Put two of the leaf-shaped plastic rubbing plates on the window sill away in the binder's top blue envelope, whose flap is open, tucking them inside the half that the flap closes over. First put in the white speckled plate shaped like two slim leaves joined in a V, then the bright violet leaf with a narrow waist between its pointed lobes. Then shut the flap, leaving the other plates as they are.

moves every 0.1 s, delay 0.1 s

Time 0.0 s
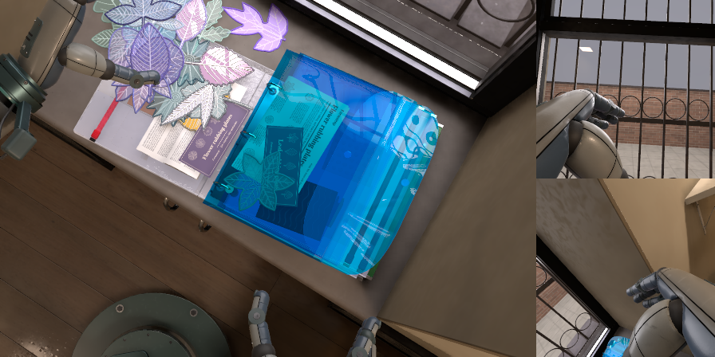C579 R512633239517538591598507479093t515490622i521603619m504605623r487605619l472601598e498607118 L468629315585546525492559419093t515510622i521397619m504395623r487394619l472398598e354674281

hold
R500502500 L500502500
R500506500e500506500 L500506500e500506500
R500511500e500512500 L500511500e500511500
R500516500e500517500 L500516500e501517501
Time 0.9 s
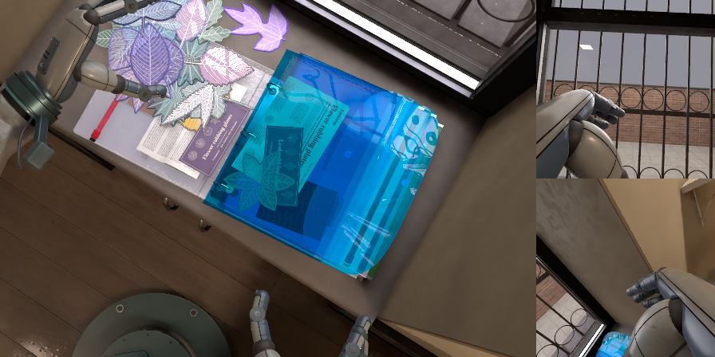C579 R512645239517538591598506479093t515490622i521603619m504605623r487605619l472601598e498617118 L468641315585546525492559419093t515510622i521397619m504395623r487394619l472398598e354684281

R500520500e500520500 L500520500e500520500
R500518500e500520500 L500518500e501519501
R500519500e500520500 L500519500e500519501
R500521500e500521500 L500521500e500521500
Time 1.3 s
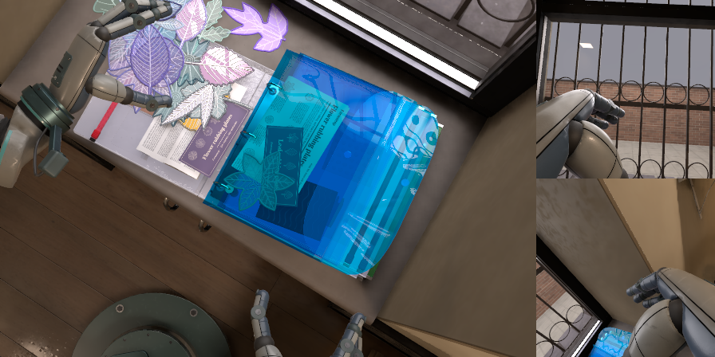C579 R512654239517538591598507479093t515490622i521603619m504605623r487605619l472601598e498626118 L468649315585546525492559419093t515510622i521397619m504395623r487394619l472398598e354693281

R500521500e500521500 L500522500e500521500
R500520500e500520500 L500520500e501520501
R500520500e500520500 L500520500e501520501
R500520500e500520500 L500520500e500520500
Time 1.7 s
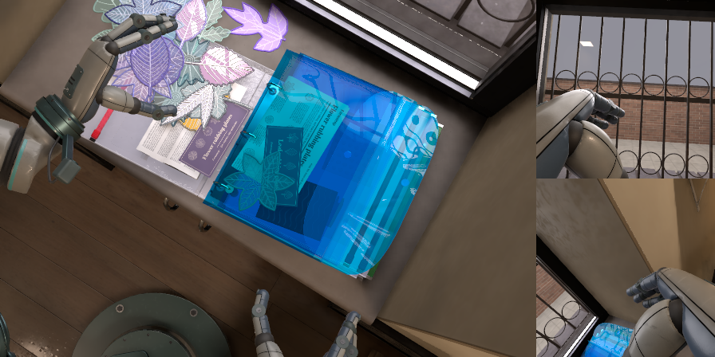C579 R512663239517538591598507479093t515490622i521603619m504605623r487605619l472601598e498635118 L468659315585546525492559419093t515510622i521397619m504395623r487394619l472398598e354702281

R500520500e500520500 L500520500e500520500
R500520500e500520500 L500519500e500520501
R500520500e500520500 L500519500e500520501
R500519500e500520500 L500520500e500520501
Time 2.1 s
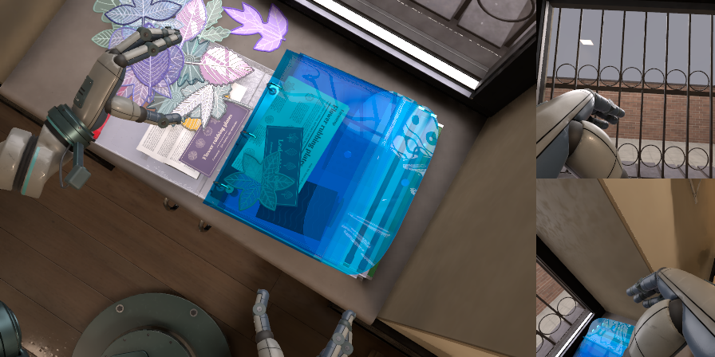C579 R512672239517538591598507479093t515490622i521603619m504605623r487605619l472601598e498644118 L468667315585546525492559419093t515510622i521397619m504395623r487394619l472398598e354711281

R500520500e500520500 L500521500e500520500
R500520500e500520500 L500520500e500520500
R500517500e499520500 L500517500e501518502
R500512500e499518499 L500512500e502515503
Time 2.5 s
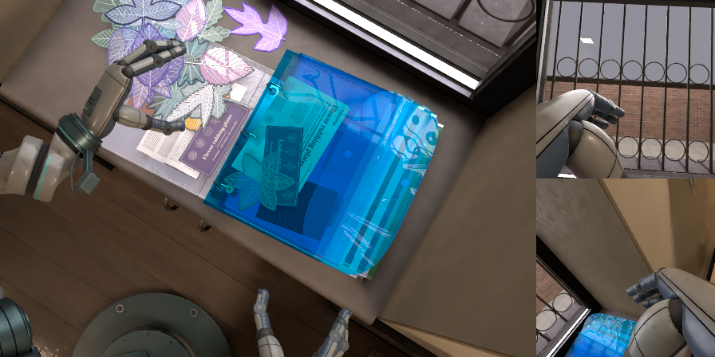C579 R512680239517538591598507479093t515490622i521603619m504605623r487605619l472601598e498652118 L468675315585546525492559419093t515510622i521397619m504395623r487394619l472398598e354720281

R500506500e499510499 L500507500e502509502
R500502500 L500502500
hold
hold
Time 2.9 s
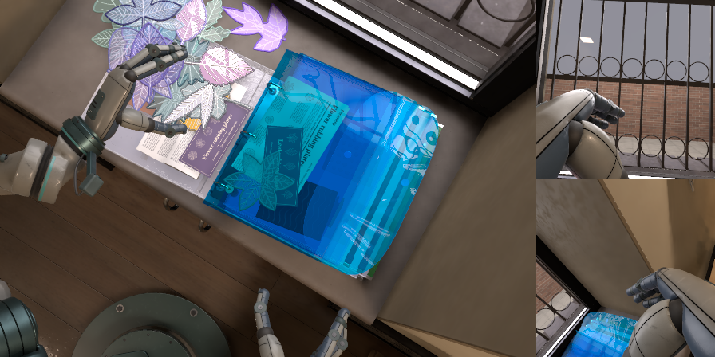C579 R512683239517538591598507479093t515490622i521603619m504605623r487605619l472601598e498657118 L468678315585546525492559419093t515510622i521397619m504395623r487394619l472398598e354724282

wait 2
Lm500501500
Li498500500m500512501r500507502l500501501
Li496500500m500542493r500531502l501516506
Li495500500m501555481r502561485l505545503
Lm502550469r503563461l508560484
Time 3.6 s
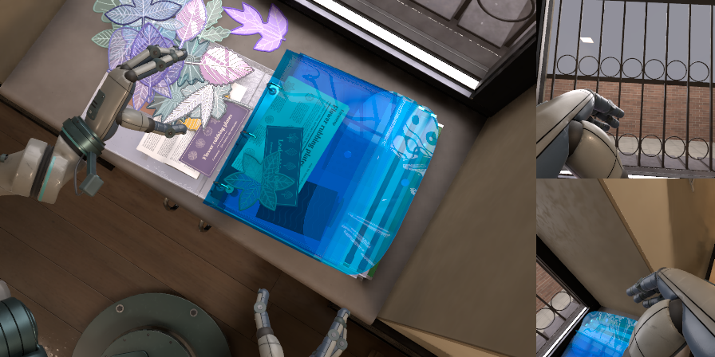C579 R512683239517538591598507479093t515490622i521603619m504605623r487605619l472601598e498657118 L468678315585546525492559419091t515510622i519397619m504411624r487405622l472402600e354724281

Lr502541458l508548470
Li499500500l505525473
Lm501505492r501502493l503509483
Lm500503493r501501497l502503492
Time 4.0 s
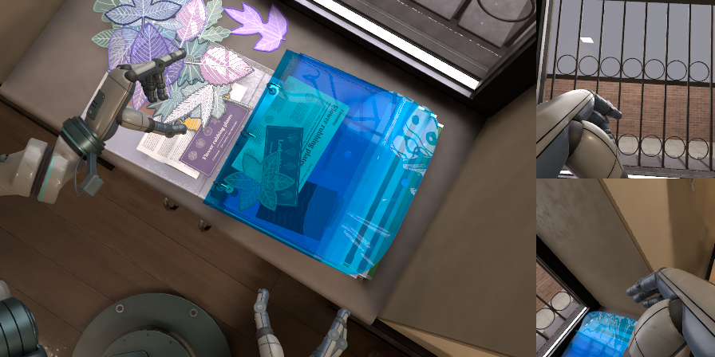C579 R512683239517538591598507479093t515490622i521603619m504605623r487605619l472601598e498657118 L468679315585546525492559419066t515510622i516397619m506461594r491468581l480464579e354724281

Lm500502495e497496499
Le493490498
Ll501500499e491486497
Le490484496
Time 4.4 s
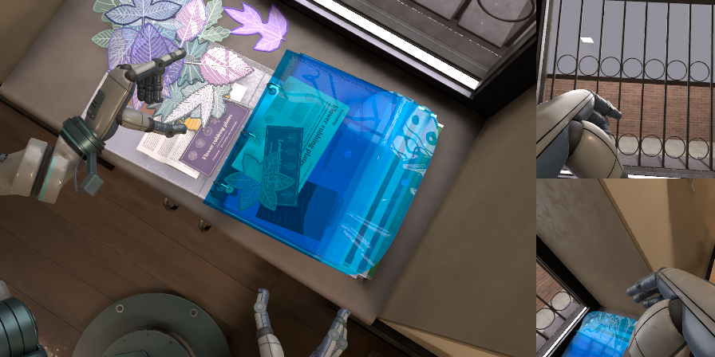C579 R512683239517538591598507480093t515490622i521603619m504605623r487605619l472601598e498657118 L468679315585546525492559419065t515510622i516397619m506463587r492469579l481467571e353722281

Le489482495
L499500500e491484495
Le492485495
Le491482494
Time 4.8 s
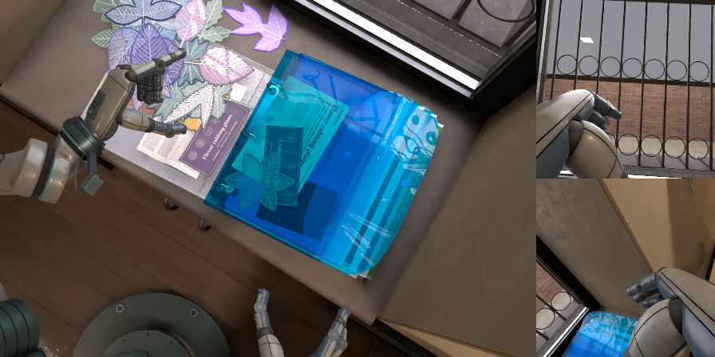C579 R512683239517538591598507480093t515490622i521603619m504605623r487605619l472601598e498657118 L468679315585546525492559419065t515510622i516397619m506463587r492469579l482468571e349715279

Le492481494
L500500500e492482494
Le492482494
Re499498500 Le493480492
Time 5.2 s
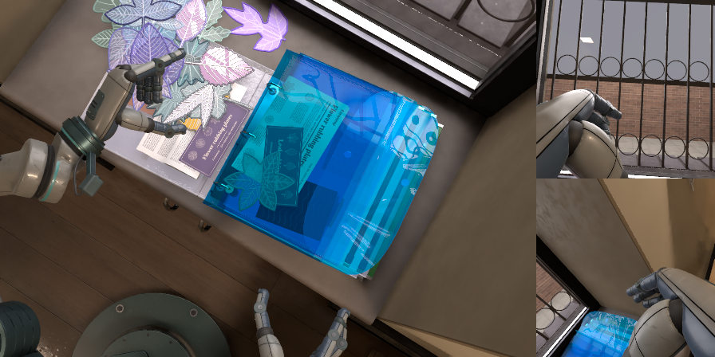C579 R512683239517538591598507480093t515490622i521603619m504605623r487605619l472601598e498657118 L468679315585546525491559419065t515510622i516397619m506463587r492469579l482468571e345707276

Le493478491
Le494479491
L500499500e495477490
Le495476489
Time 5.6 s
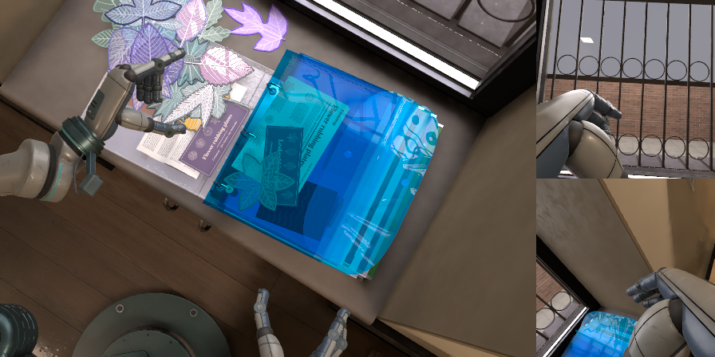C579 R512683239517538591598507479093t515490622i521603619m504605623r487605619l472601598e497657118 L468679315585546525491559419065t515510622i516397619m506463587r492469579l482468571e342698273

Le495475488
L499500500e498474487
Le498474486
Le500473485
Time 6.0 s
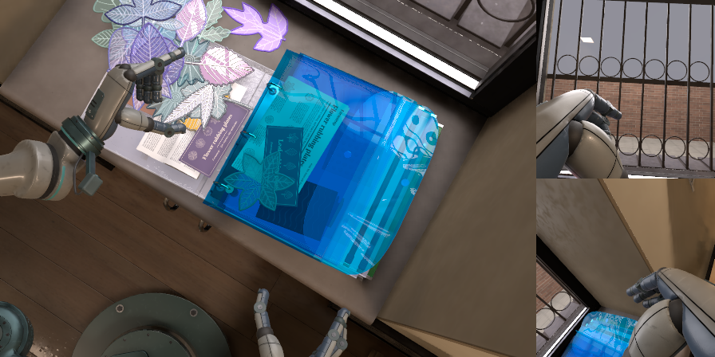C579 R512683239517538591598507479093t515490622i521603619m504605623r487605619l472601598e497657118 L468679315585546525491559419065t515510622i516397619m506463587r492469579l482468571e341687268

L500499501e501473485
Le503473485
Le504474484
Le505475484
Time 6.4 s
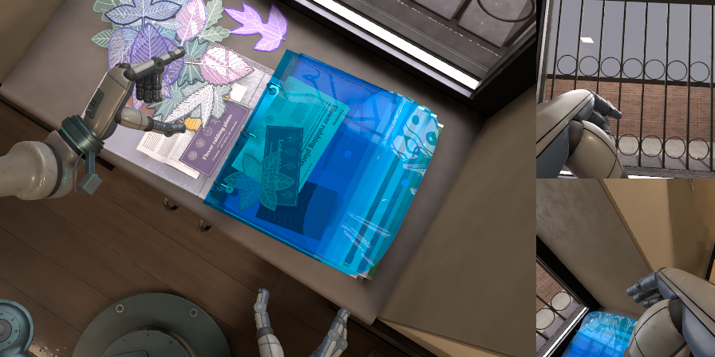C579 R512683239517538591598507479093t515490622i521603619m504605623r487605619l472601598e497657118 L468679315585547524491558419065t515510622i516397619m506463587r492469579l482468571e341675261

Le506476484
L499500500500499499500e507477484
Le508478484
L500499500500500500500e509479484
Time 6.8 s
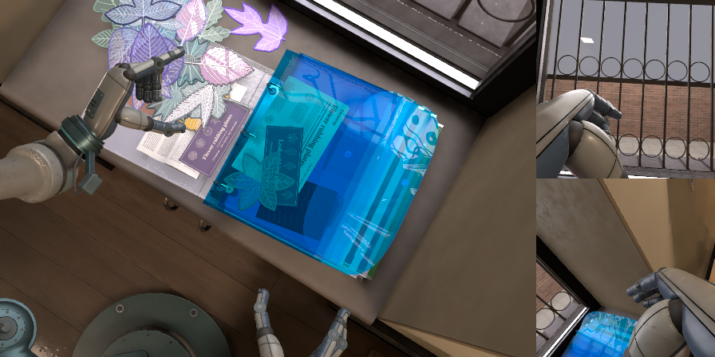C579 R512683239517538591598507479093t515490622i521603619m504605623r487605619l472601598e497657118 L468679315585546525492558419065t515510622i516397619m506463587r492469579l482468571e344664254

L500500500501501501500t500494500i500505502e508485488
L499503503502505502500t500488500i500511503e500500499
L498507506504509505500t500488500i500511503
L496511510507515508500t500491498i499510499
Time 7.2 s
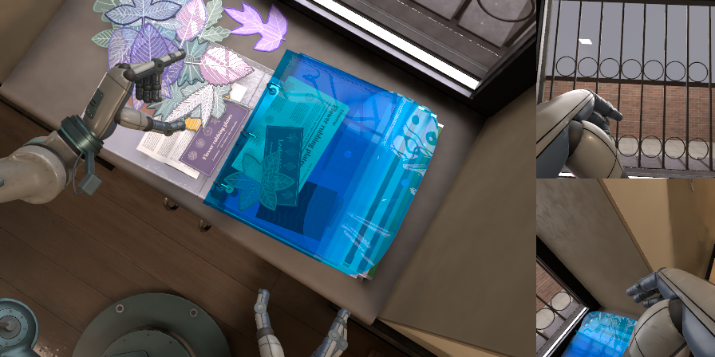C579 R512683239517538591598507479093t515490622i521603619m504605623r487605619l472601598e497657118 L468679315585547523489560420057t515504622i516402620m506463587r492469579l482468571e347659250

L496515512509520510500t500490491i499511490
L496518513511523512500t500489487i501513484
L496520514512524513500t501489487i502510486
L496520513512525513500t501490492i501507494
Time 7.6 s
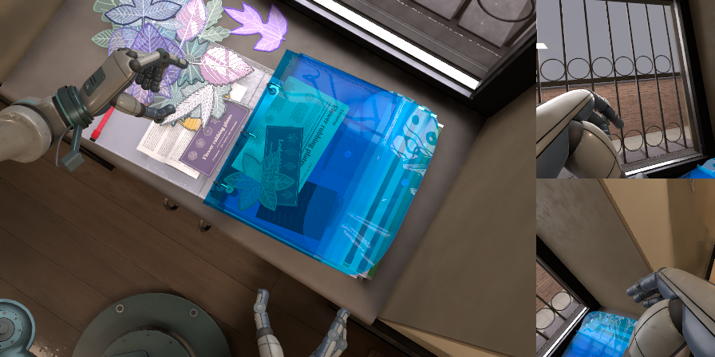C579 R512683239516538591598507480093t515490622i521603619m504605623r487605619l472601598e497657118 L466684319583556509464565433037t515492617i515415616m506464587r492469578l482468571e341674260

L496520513512526513500t500493497i500505499m500501498r500500498l501500499
L496519513512525513500t500496498i500502499m501500500r500500499l501500500
L497519513512525514500t500497498e523513529
L497519512512526514500t500498499i501506497m500499500
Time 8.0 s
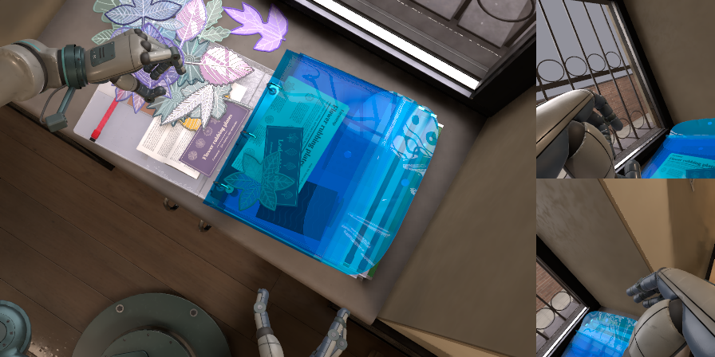C579 R512683239517538591598507479093t515490622i521603619m504605623r487605619l472601598e497657118 L464694325568572490429563470021t516480607i516425607m506464586r492469578l482468570e345689274

L497520511512526514500t501491498i502513495m500501496r500501496l501501497e533522532
L497520512512525514500t501498499i501503499m499500500r499500500l501500500e539527532
L497520512512525514500t500502499i499495501l500500501e544526531
L497520511512525514500t500505500
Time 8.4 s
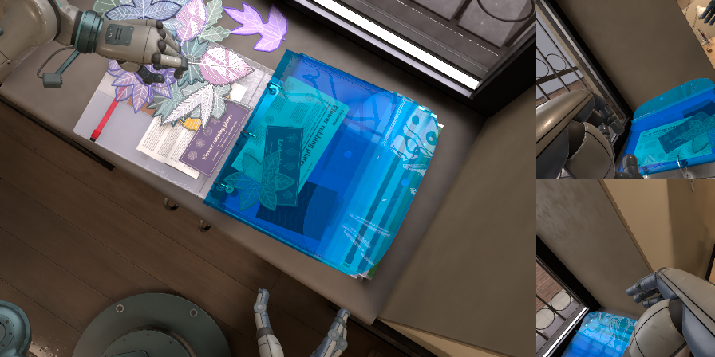C579 R512683239517538591598507479093t515490622i521603619m504605623r487605619l472601598e497657118 L461703330546587483413549511010t517474605i518434603m506464584r492469576l482468569e359697288

L498519511513526514500m500500501e552513521
Re500498500 L498519510512525514500e550504516
L498520510513525515500e549498510
L497519510513525514500
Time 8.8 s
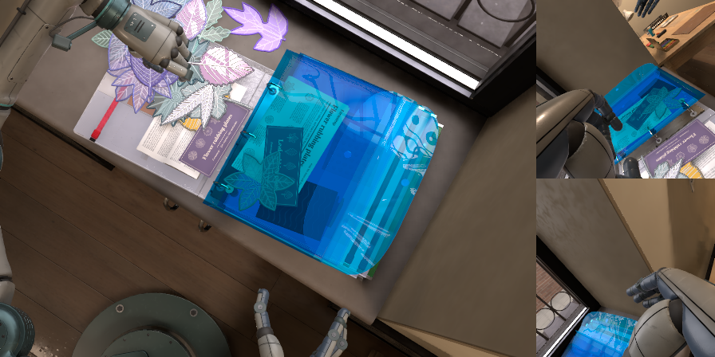C579 R512683239517538591598507479093t515490622i521603619m504605623r487605619l472601598e497656118 L459712336522597486418526551019t517479605i517426605m506464587r491469578l481468570e380703297

L497522510512524513500
L499528511508516509500
L501533511505508505500
L501530509502503503500
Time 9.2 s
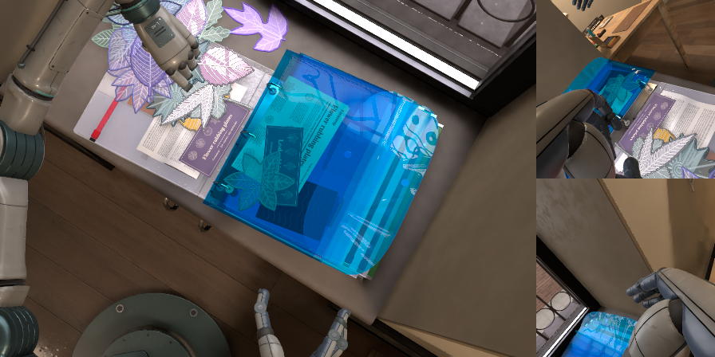C579 R512683239517538591598507479093t515490622i521603619m504605623r487605619l472601598e497657118 L458723341503600498436503577019t517479605i517426605m506464587r491469578l481468570e396702299

L501522506
L501512503
hold
hold
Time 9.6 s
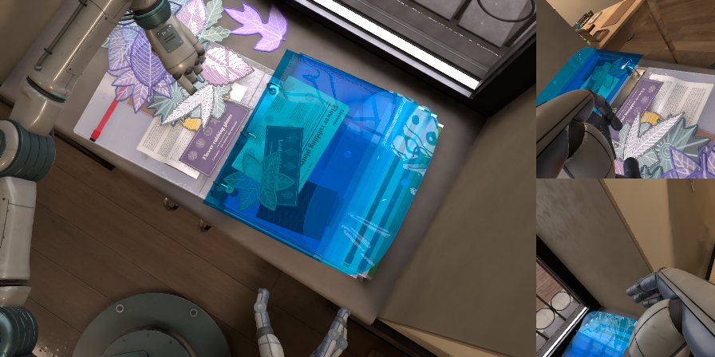C579 R512683239517538591598507479093t515490622i521603619m504605623r487605619l472601598e497657118 L458732344500600499438500579019t517479605i517426605m506464587r491469578l481468570e399704299

hold
L497506493500495499500t500498500i500502500
L495512485499489499500t501490498i502509497m500501497r501501497l501500498
L492515480499485499500t500496499i500503499m500500499r500500499l501499500
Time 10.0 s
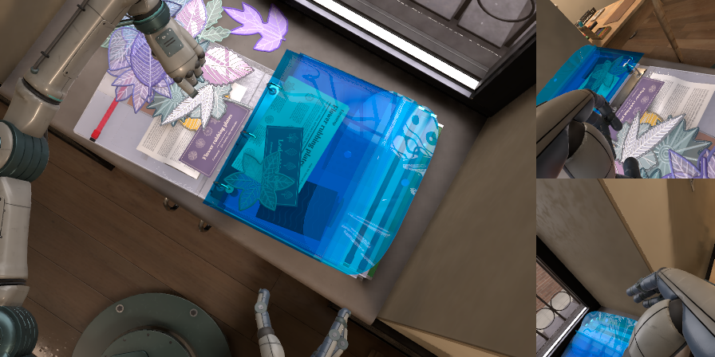C579 R513683239516538591598507479093t515490622i521603619m504605623r487605619l472601598e497657118 L458734343500600500436500577018t517478605i517426605m506464587r491469578l481468570e395705299

L492517478499484498500t501490496i502510496m500501497r500501497l501500498
L493520479499485498500t500501500i500501501m500499501r500500501l501500501
L494521483499487498500t501495499i501507499m500501498r500501497l501500498
L496521491499492499500t500505502i499495503m500499503r500499501l500499502
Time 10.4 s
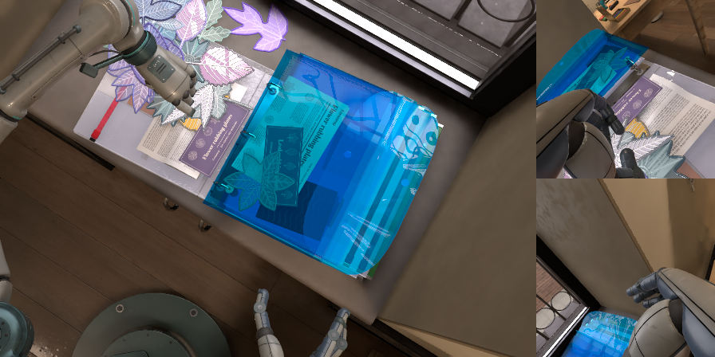C579 R512683239516538591598507480093t515490622i521603619m504605623r487605619l472601598e497657118 L455742333502600499419502559006t517470603i518434603m506464585r491469577l482468569e375705295

L499519497
L500512500
hold
Lt500501500
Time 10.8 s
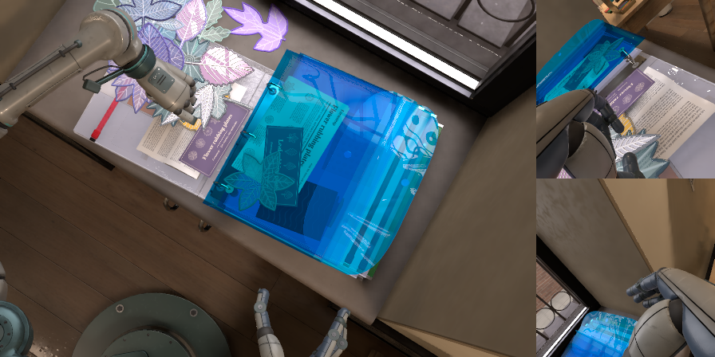C579 R512683239517538591598507479093t515490622i521603619m504605623r487605619l472601598e497657118 L454749331503600498417503555012t517474604i518430605m506464587r491468578l481467570e370704294

hold
hold
L501502499
hold
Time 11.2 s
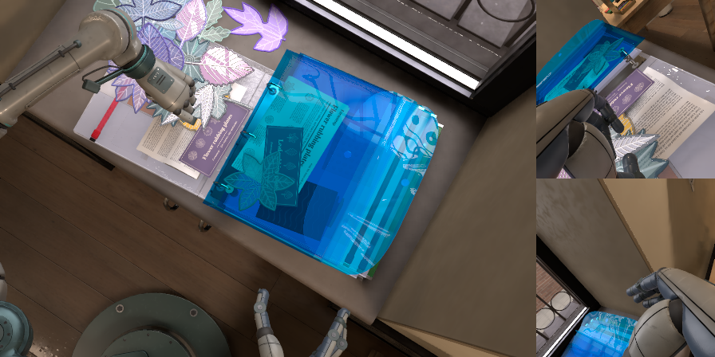C579 R512683239517538591598507479093t515490622i521603619m504605623r487605619l472601598e497657118 L454749331503600498417503555013t517475604i518430605m506464587r491468578l481467570e370704294

L500502498
L500502499
L500501499
hold
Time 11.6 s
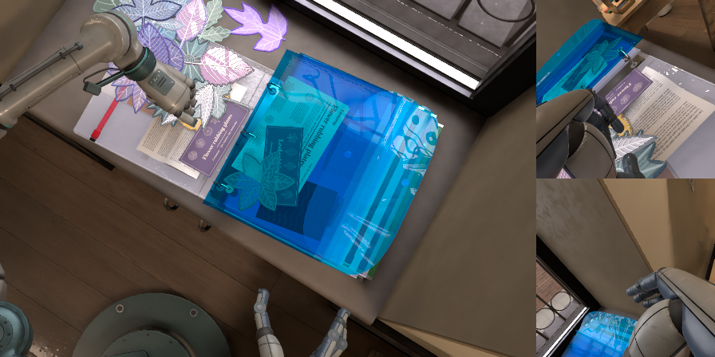C579 R512683239517538591598507479093t515490622i521603619m504605623r487605619l472601598e497657118 L454750331503600498417503555013t517475604i518430605m506464587r491468578l481467570e370704293

hold
hold
hold
L500501500
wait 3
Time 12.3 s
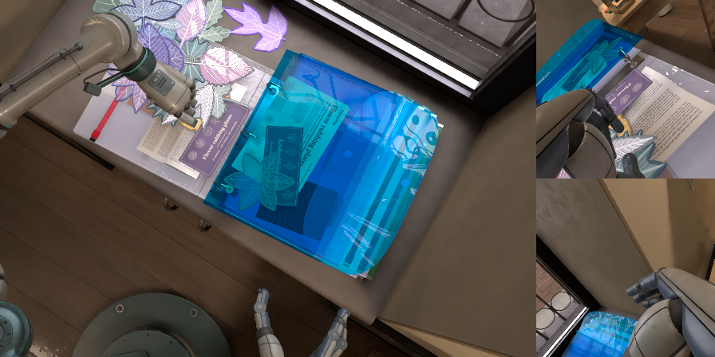C579 R512683239517538591598507479093t515490622i521603619m504605623r487605619l472601598e497657118 L454750331503600498417503555013t517475604i518430605m506464587r491468578l481467570e370704293

L500501500
L500502501
L500503501
L500503500
hold
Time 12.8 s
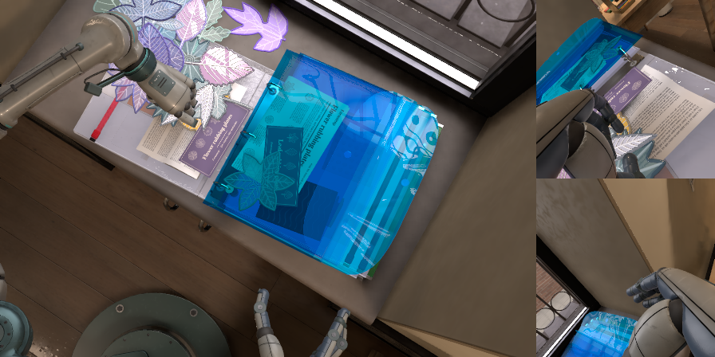C579 R512683239517538591598507479093t515490622i521603619m504605623r487605619l472601598e497657118 L454751331503600498417503555013t517475604i518430605m506464587r491468578l481467570e370704293

L500501500
hold
L500501500
hold
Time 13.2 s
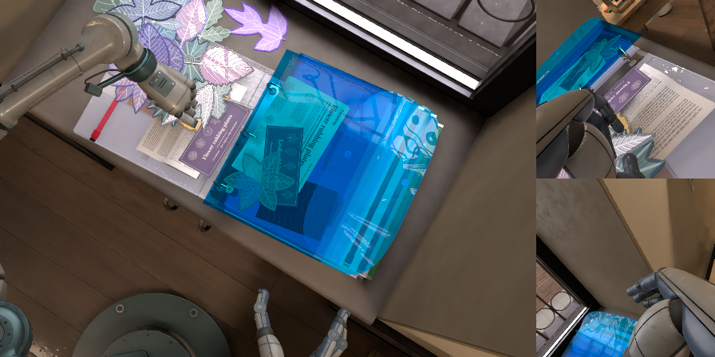C579 R512683239517538591598507479093t515490622i521603619m504605623r487605619l472601598e497657118 L454751331503600498417503555013t517475604i518430605m506464587r491468578l481467570e370704293

L500502500i499500500
hold
L500501500
hold
hold
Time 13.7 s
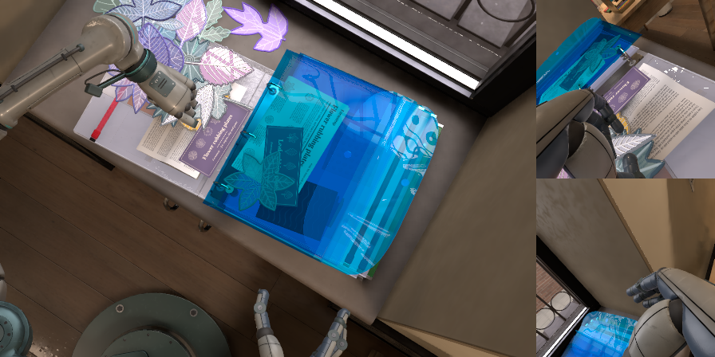C579 R512683239517538591598507479093t515490622i521603619m504605623r487605619l472601598e497657118 L454751331503600498417503555012t517475604i517430605m506464587r491468578l481467570e370704293

L500502500
Li500499501
Li499499501
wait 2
Lt500495500i500504500
L500501500
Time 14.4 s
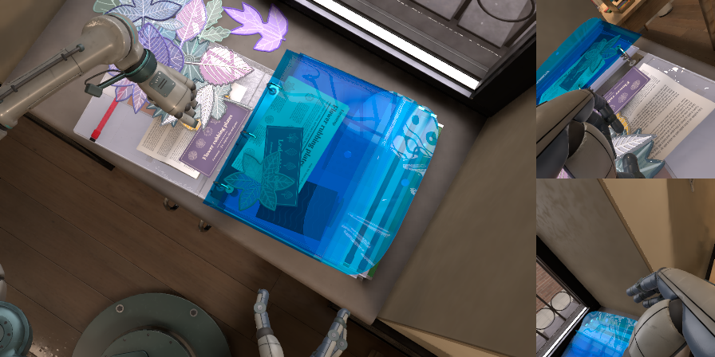C579 R512683239517538591598507479093t515490622i521603619m504605623r487605619l472601598e497657118 L454751331503600498417504555013t517475604i517430605m506464587r491468578l481467570e370704293

Li500504500
Lt500498500i500504500
Lt500502500i500500501
Lt500500499i500502499m500500498r500501499l501500499
